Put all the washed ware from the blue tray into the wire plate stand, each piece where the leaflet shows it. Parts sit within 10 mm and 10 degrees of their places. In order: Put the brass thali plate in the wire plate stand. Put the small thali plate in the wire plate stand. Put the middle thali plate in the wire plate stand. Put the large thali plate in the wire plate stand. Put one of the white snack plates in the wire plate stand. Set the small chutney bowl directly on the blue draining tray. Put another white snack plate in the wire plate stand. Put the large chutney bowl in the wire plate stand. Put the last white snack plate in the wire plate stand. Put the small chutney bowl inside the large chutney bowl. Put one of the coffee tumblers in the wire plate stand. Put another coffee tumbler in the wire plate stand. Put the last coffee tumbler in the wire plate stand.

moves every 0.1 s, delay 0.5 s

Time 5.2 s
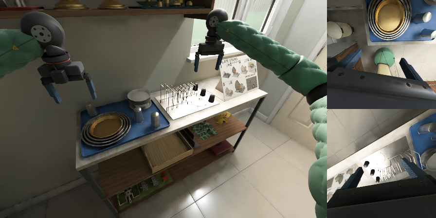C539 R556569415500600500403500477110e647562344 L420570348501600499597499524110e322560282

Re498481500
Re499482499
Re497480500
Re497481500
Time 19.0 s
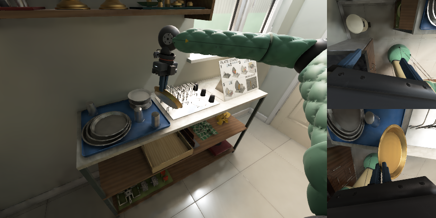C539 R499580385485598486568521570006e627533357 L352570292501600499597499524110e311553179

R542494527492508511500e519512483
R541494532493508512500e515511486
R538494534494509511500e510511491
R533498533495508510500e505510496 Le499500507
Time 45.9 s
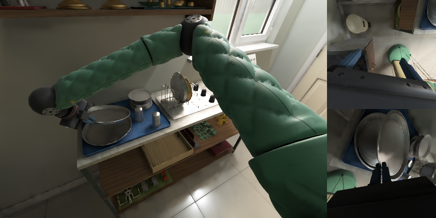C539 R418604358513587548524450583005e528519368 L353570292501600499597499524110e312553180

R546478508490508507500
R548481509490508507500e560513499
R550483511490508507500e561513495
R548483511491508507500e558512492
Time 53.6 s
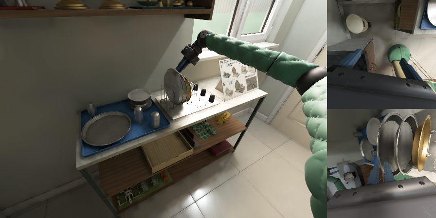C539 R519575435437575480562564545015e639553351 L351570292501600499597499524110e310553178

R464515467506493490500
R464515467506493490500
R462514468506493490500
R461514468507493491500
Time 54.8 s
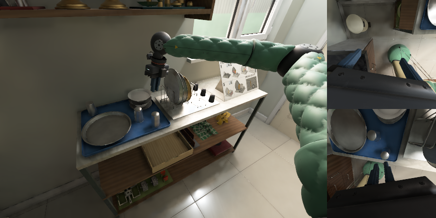C539 R484587393485599496565513575015e616538364 L352570292501600499597499524110e311553179

R463519474509493494500e442497510
R462518474509493494500e437495507
R461518473509492494500
R461518473510492494500
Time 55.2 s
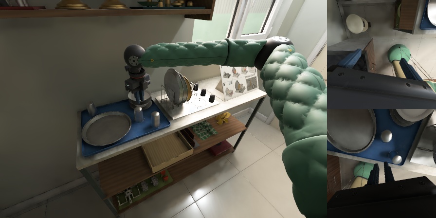C539 R466596382498600507557496582015e595534371 L352570292501600499597499524110e311553179

R461516473511493494500
R462515474510493494500
R461515474510492495500
R461517474510492495500
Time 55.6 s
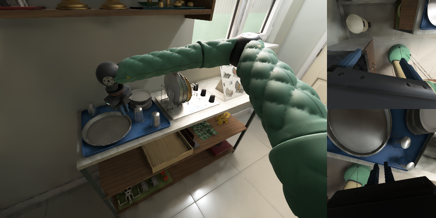C539 R451604372505598519549481585015e571532375 L352570292501600499597499524110e311553179

R459520474511493495500e429504484
R464524478510493496500e436508483
R473525484508494498500e452512486
R484524491505496499500
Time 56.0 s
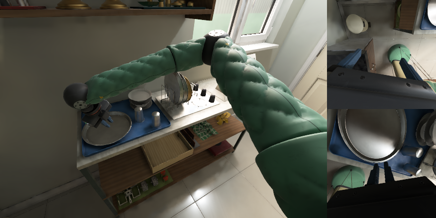C539 R432613359512593536535462586015e544530374 L352570292501600499597499524110e311553180

R493521498
R498513500501499500500
R500505500
hold
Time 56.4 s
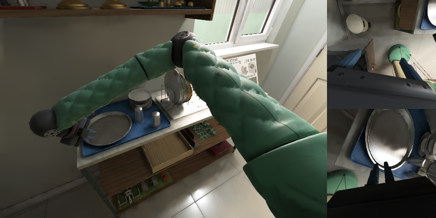C539 R415623349514585551522447582015e517531368 L353570292501600499597499524110e312553180

hold
hold
hold
hold
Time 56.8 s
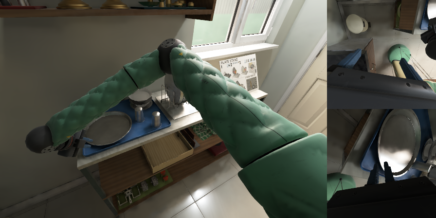C539 R410632347513582556518443580015e509535366 L353570293501600499597499524110e312553180

R502498500
hold
R502498499
hold
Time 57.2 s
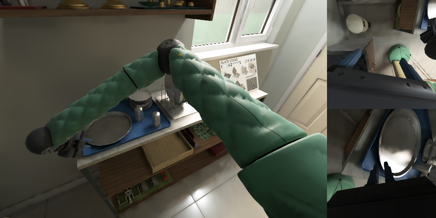C539 R410632347513582556518443580015e508536366 L353570293501600499597499524110e312553180

hold
R501504503
R501510508
R501512509
R502511509
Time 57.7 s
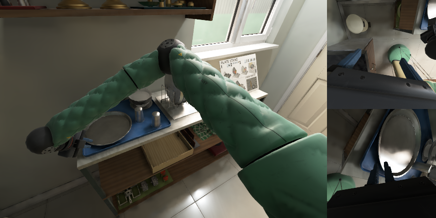C539 R410632347513582556518443580015e509535366 L353570292501600499597499524110e312553180

R503511507
R504509506
R503504503
hold
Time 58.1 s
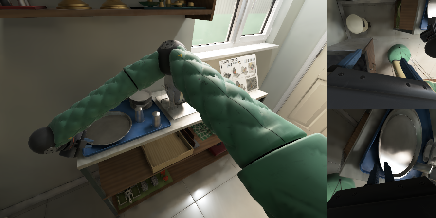C539 R410635349513582556518443580015e509537366 L353570293501600499597499524110e312553180

hold
R501499499500500500485
hold
hold
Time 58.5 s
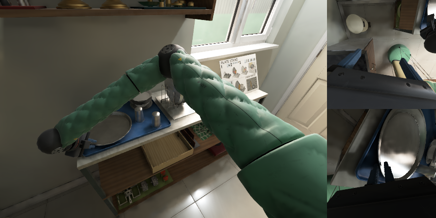C539 R411640352513582556518443580015e510540367 L353570292501600499597499524110e312553180

hold
R501493500
R501483501
R502471503499500500500
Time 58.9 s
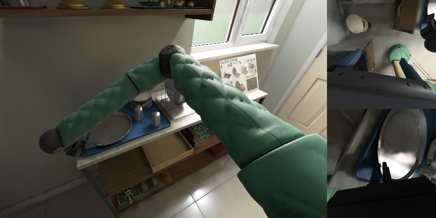C539 R411640352513582556518443580007e510540367 L353570292501600499597499524110e312553180

R503462505498500501500
R504457508494500502500
R504457510489500503500
R504460511486500504500
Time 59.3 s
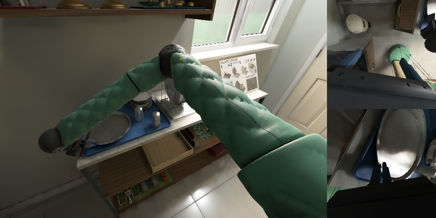C539 R411639353513582556518443580006e510540367 L353570292501600499597499524110e312553180

R504462513484500504500
R504465515484500504500
R505467517484500504500
R506468519484500504500
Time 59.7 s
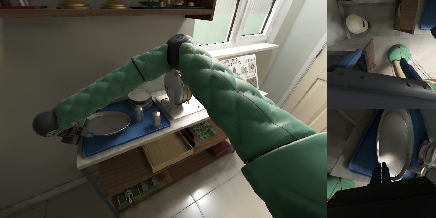C539 R412625355512584552519446582005e517532368 L353570292501600499597499524110e312553180

R507472520485500504500
R507476518487500504500
R505482514490500503500
R503488509495500502500
